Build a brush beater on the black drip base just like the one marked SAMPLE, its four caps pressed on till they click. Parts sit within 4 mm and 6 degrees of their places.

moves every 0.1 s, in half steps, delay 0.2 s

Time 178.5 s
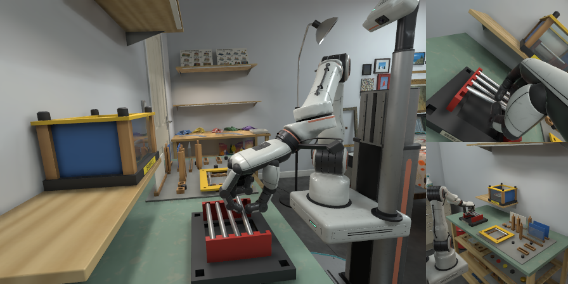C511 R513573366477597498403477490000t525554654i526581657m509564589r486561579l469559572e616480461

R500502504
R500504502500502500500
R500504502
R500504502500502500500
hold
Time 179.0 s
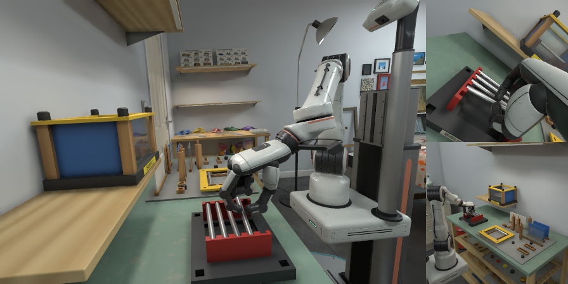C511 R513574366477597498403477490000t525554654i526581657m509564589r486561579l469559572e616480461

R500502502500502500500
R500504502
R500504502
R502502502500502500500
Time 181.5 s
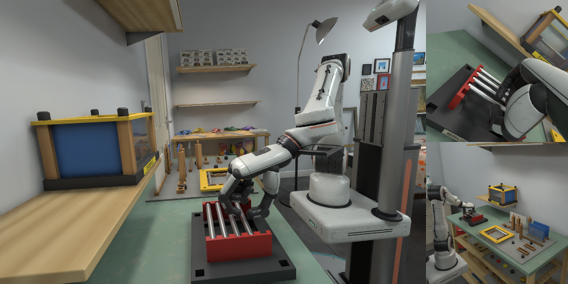C511 R513576366477597499403477493003t524549654i526585656m509562603r486557593l470556584e615480459

R509446515500502496500
R507444534501504490500
R506456558503504482500
R503474574502504478500
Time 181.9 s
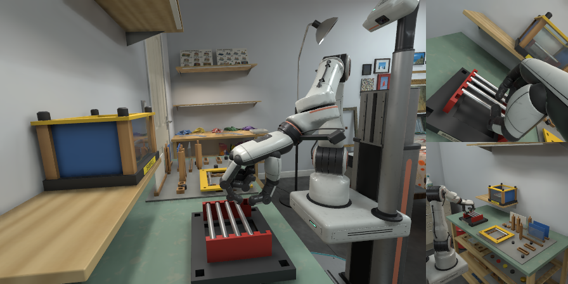C511 R515566370481598499402481494002t524549654i526585656m509561605r486557594l470555584e619479465

R502488582500502478500
R500498586501502480500
R501498588503502482500
R501498588503500484500
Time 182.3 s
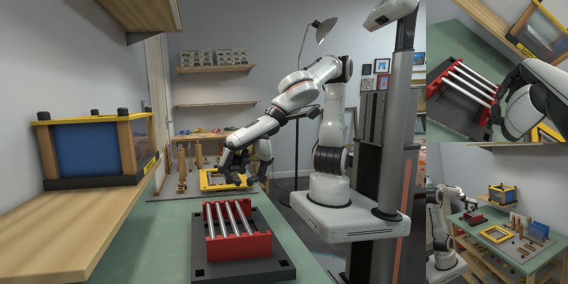C511 R516563385495600500400495496002t524550654i526585656m509561605r486557594l470555584e624480470

R500500586503500484500
R500502586503502486500
R500502586503502488500
R500502586503500490500
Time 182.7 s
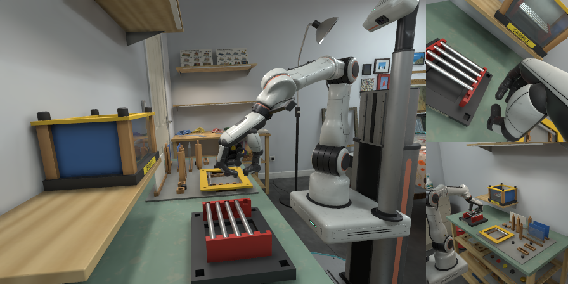C511 R517563406509600501400509496002t524550654i526585656m509561605r486557594l470555584e633481474

R502502586503500490500
R504504586503502492500
R506504586504502494500
R506506586502500494500
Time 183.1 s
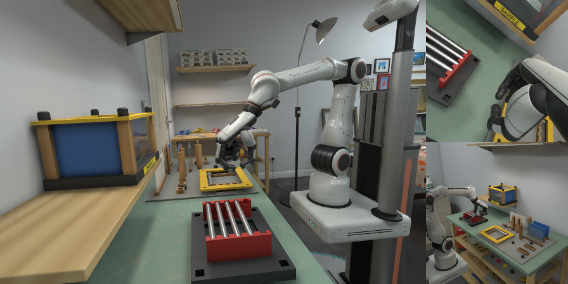C511 R518564422515599501401515496002t524550654i526585656m509561605r486557594l470555584e637482473

R508510586502500494500
R510512585504500496500
R512514585504500496500
R512518583
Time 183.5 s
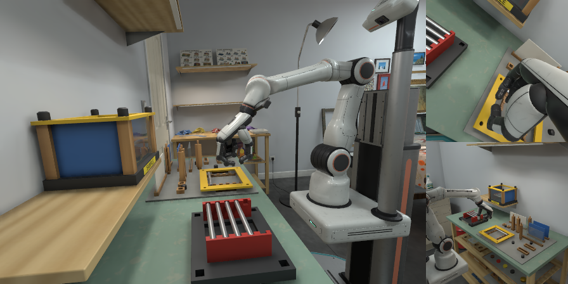C511 R520566443520598501402520497002t524550654i526585656m509561605r486557594l470555584e644483468

R512520583502500496500
R512520577
R511518565504500498500
R510514551
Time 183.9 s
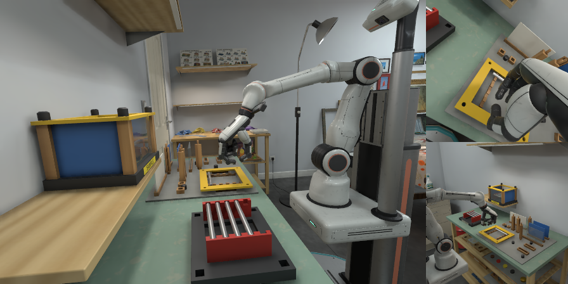C511 R523570461522598501403522496002t524550654i526585656m509561605r486557594l470555584e644483462

R507510538
R504506524
hold
hold
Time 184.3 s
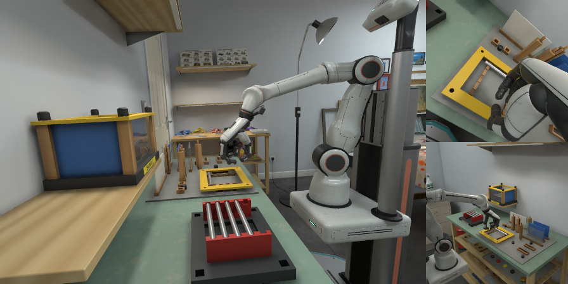C511 R525573469523597502403523496002t524550654i526585656m509561605r486557594l470555584e643483459

hold
R500500500
hold
R502502498
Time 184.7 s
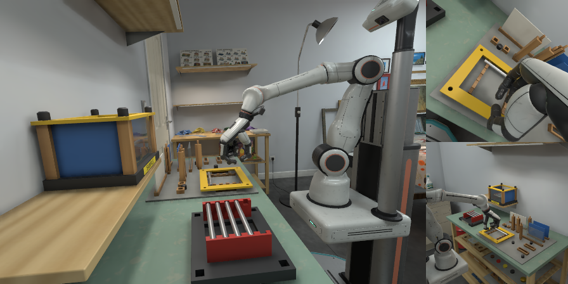C511 R525573470523597503403523497002t524550654i526585656m509561605r486557594l470555584e643483460

hold
R500500500
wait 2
Ri500500501
Rt500495506i498505507
Rt500478518i496526519
Rt499458522i495548520
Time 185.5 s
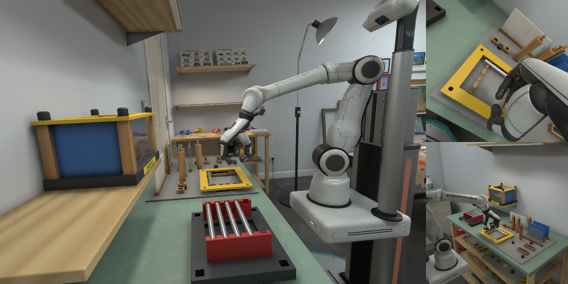C511 R525573469523597503403523497003t524549655i526585658m509561605r486557594l470555584e644483460

Rt499448513i497548510
Ri501528500
Rt498481498i501514497
Rt498491498i501506498
